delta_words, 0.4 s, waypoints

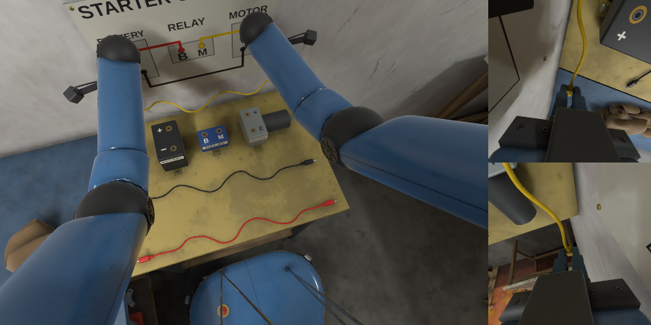R 152 619 537, 52 82 23, -24 -12 96, 13. L -324 619 390, -42 91 -2, 39 16 -91, 13. Base. Camera 767, 2 92 39, 100 -2 0

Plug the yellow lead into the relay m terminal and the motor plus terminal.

R right 10 up 15 near 20 tipaway 4 cw 12 tipleft 23 close 13 L right 30 up 15 near 17 tipaway 19 ccw 15 tipright 13 close 13 B500500500
